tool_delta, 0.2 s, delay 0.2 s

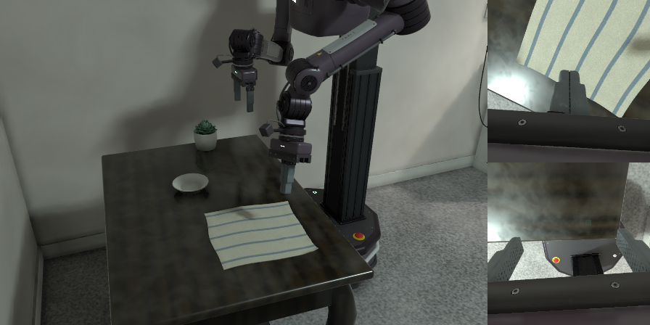R -8 505 1434, 0 100 0, -35 0 94, 110. L 97 568 966, -11 93 -34, -56 23 80, 0. Camera 680, -1 45 89, 100 1 0

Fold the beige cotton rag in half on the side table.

R500500500 L485442537492490471545
